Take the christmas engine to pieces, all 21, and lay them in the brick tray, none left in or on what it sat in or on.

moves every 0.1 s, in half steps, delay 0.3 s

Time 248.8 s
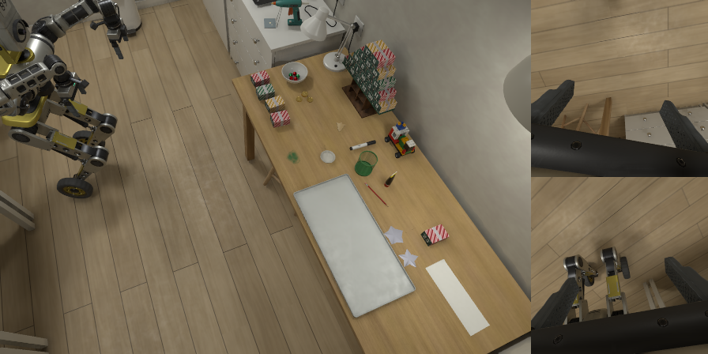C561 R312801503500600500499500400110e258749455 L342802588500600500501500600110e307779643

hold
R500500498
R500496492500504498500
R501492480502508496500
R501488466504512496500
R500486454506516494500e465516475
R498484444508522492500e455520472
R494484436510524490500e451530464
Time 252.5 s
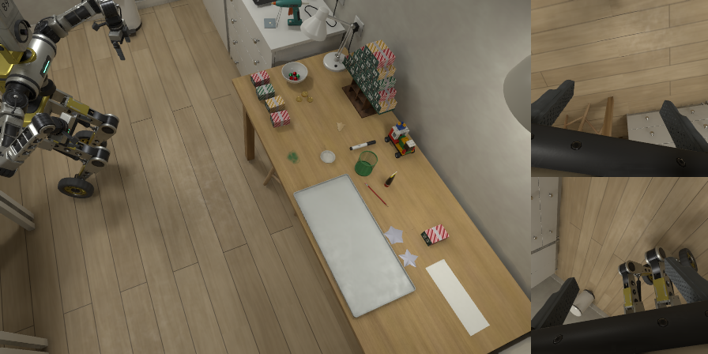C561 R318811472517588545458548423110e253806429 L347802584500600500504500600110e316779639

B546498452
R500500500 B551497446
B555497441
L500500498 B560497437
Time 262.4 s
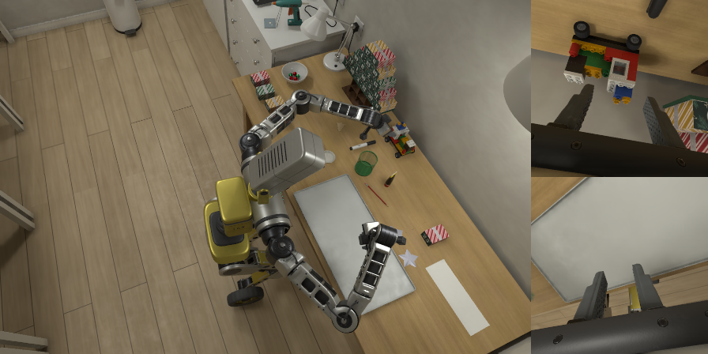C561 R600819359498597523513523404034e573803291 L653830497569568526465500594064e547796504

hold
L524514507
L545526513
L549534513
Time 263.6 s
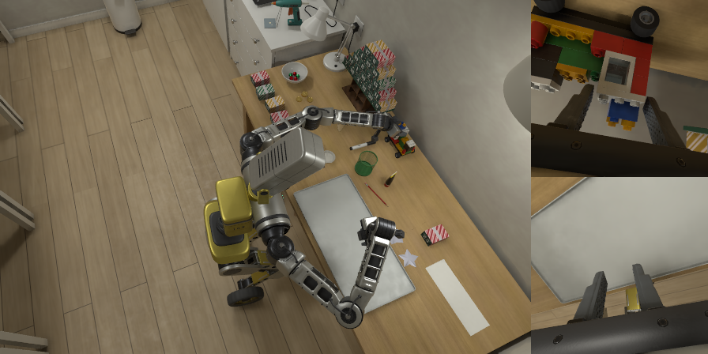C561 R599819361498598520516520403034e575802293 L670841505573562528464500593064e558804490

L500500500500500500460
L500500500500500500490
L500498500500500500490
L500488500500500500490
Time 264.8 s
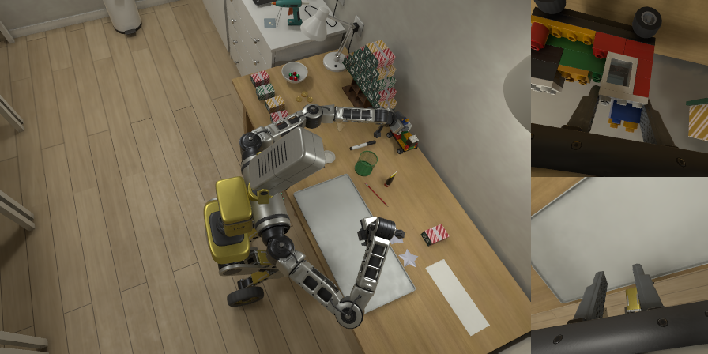C561 R599819361498598520516520403034e575802293 L671831504573562529464499593047e558800490

hold
R500502506498498500500 L493464492
R501504512496496498500e506492506 L483428483
R499506512496496498500e506490506 L466412464
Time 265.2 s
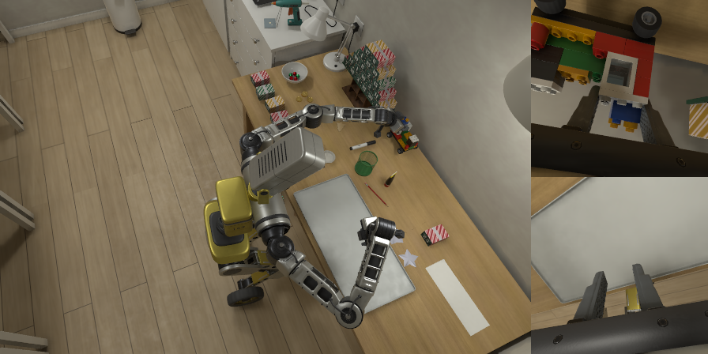C561 R599819361498598520516520403034e575802293 L671831504573562529464499593047e558800490

R499506510496496500500e506488506 L449422447498500500500e470454536
R499506512496494500500e505490508 L438440434e468458536
R499504512496494498500e506490506 L430454428
R499504512496496498500e507488510 L427468423500498500500
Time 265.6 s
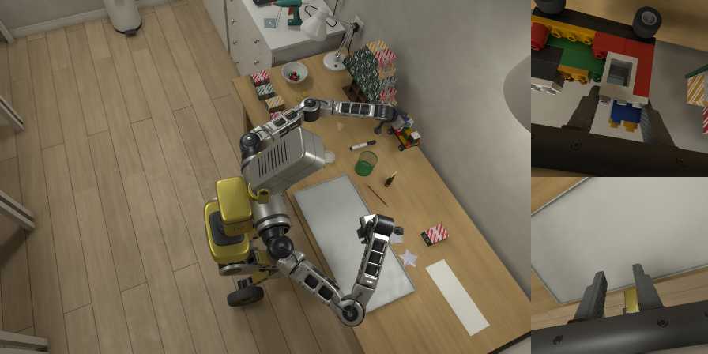C561 R599821364498599517519517403034e577800295 L664815497574561529464500593047e553792496

R499504514496496500500e507486510 L423474423
R499506514496496500500e507488510 L423482423
R499506514496496498500e507490510 L423488423
R499506512496496498500e507492510 L423496419
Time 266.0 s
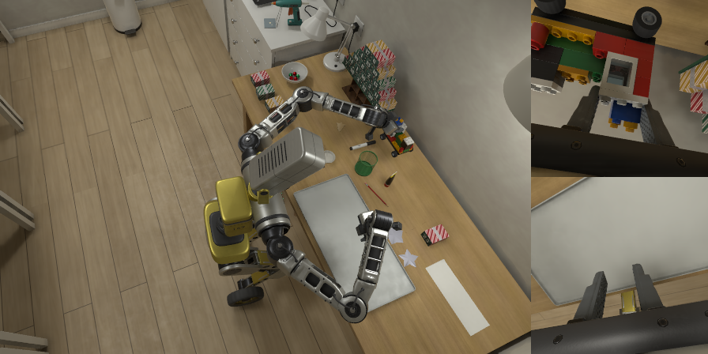C561 R599821366498599514523514404034e578798297 L650808483574561529463500593047e548787501

R499506512496496500500e505488508 L423502417500498500500
R501506512496494500500e507492510 L427508417
R501504514 L427514417
R499506514496496500500 L427522419
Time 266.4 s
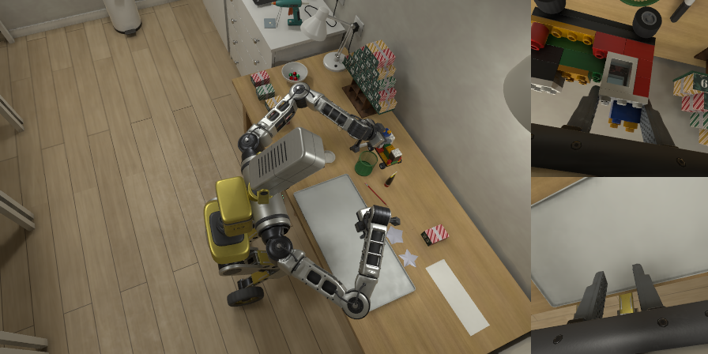C561 R599823369498599511526511404034e580796299 L633806466574561530463500593047e545783503

R499506512496494498500 L425526419
R499506512496494498500 L427534419498498500500
R499506512496496500500e505488512 L431540420e535492446
R501506512496496500500e505484510 L433548424e528470438
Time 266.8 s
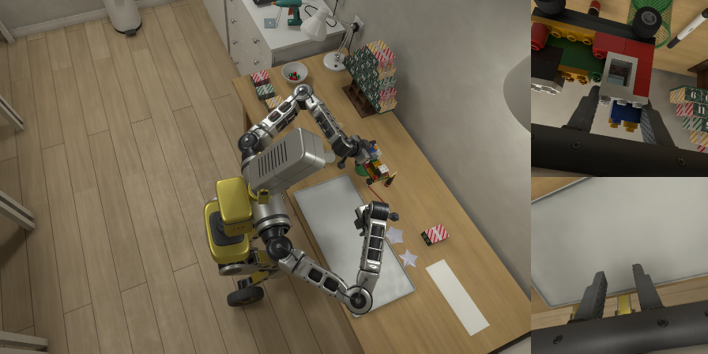C561 R599824372498600508529508405034e582794302 L617809448574561530462499593047e548781499

R499504512496496498500e505486512 L434556428e522456429
R499504512496496498500e507492514 L444570436e523462423
R499504512496496500500 L453580449500500502500e523478421
R499504512496494500500 L468576468e520496439
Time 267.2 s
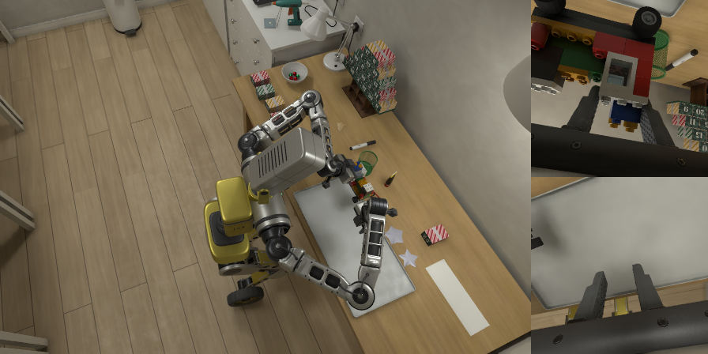C561 R599825375499600505533505406034e583792305 L602818432574560531461500592047e554778488

R499506514496494500500 L483562485e516512463
R499506514496496498500 L492544494e513518483
R499506512496496498500e503488512 L498528498e509514491
Re500486504 L500514500
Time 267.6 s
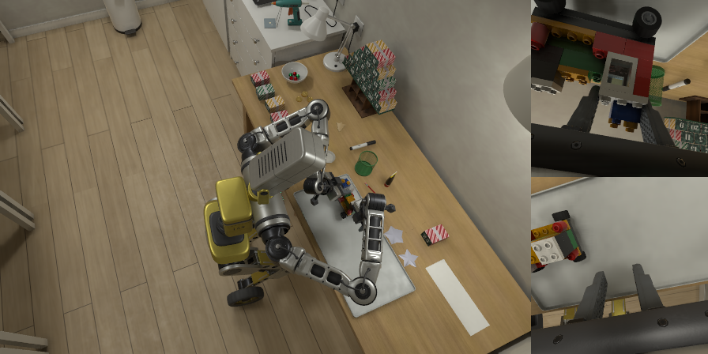C561 R599826377500600502537502407034e585791308 L594834422573560531461499592047e559772472

L500504500500500500517
hold
hold
hold
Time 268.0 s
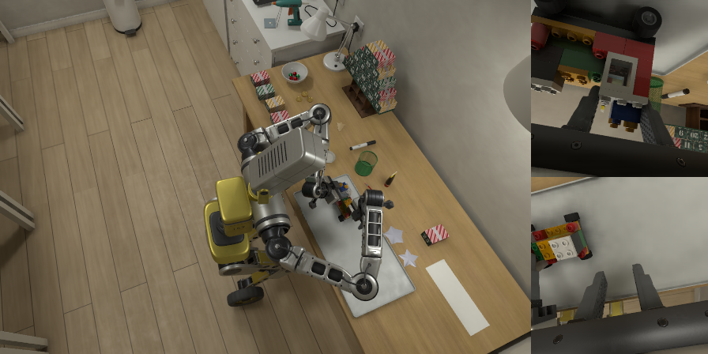C561 R599827379501600500539500408034e586789311 L593840422573561531461499592050e561775470

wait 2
L504478502494496502500
L508460506486494505520
L508460506477490511500
R500500502 L506472506471488512500
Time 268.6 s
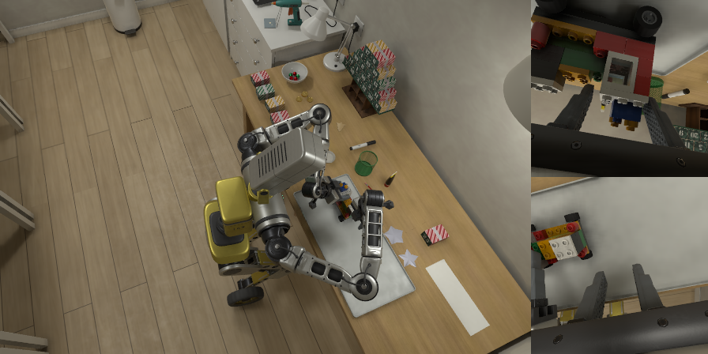C561 R599827379500600500538500408034e586789311 L593838422572562531460501592064e561775471

L504480506467488512500
L501484508467488514500
L499486508467488514500
L499488508469486512500e479510545
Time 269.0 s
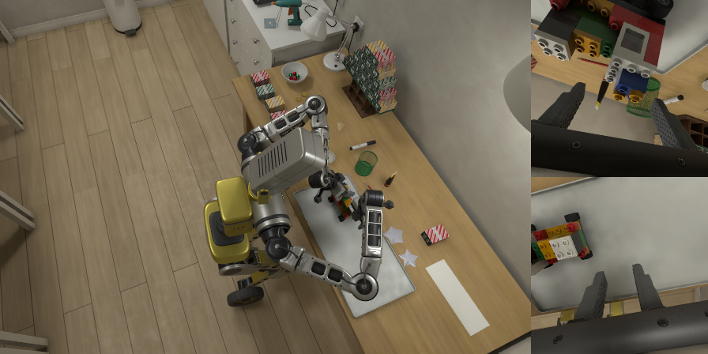C561 R599827380501600500538500408034e586789311 L595831423565573522452516587084e557775481

L499492510469486512500e479514543
L499494510467488514500e477518545
L497496512467488514500
L497498512467486512500
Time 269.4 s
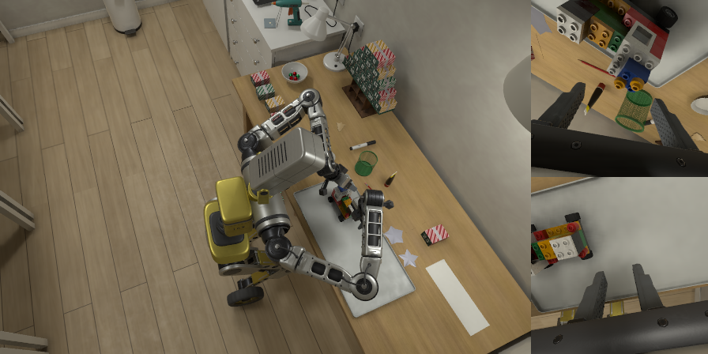C561 R599827380500600500538500408034e586789311 L594828425557582511443529577084e554777489

L497500510467486512500
L495504512469488514500
L493506512469488514500
L493506512467486512500
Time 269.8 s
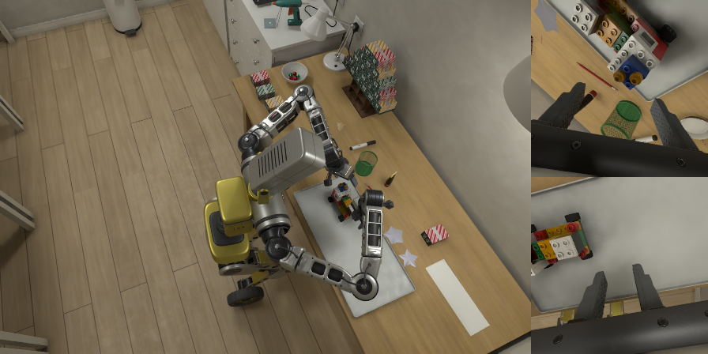C561 R599827380501600500538500408034e586789311 L594828427548588495433540562084e548781499

L493506512467486512500
L493506514469488514500
L493508512469488514500
L493512510467488512500
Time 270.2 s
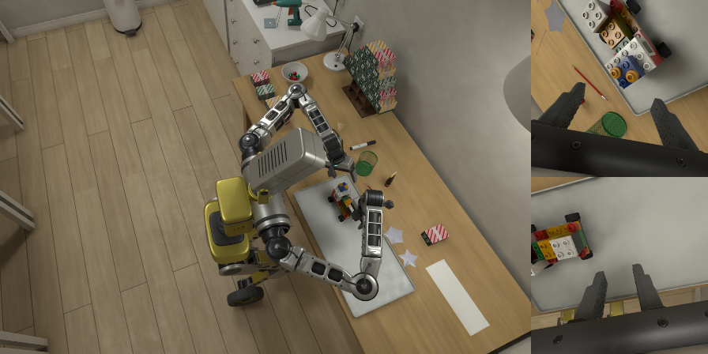C561 R599827380500600500538500408034e586789311 L593829430540589478423546544084e542788507

L491512509467488512500
L491510511467486514500
L491512511467486514500
L493514510467488512500
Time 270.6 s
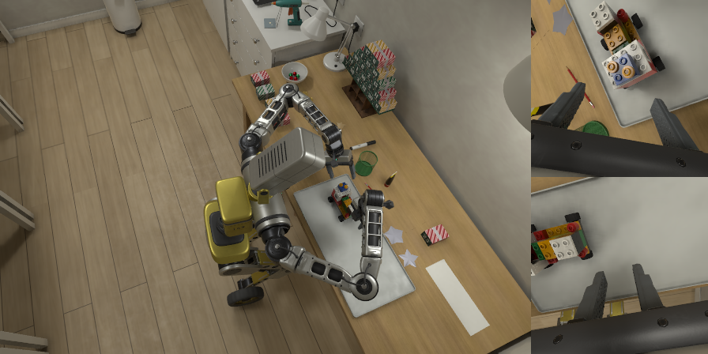C561 R599827380500600500538500408034e586789311 L591831432535585460415547526084e535795514

L493514510469488512500
L491514509469488514500
L492514507467488514500
L492516505467486514500
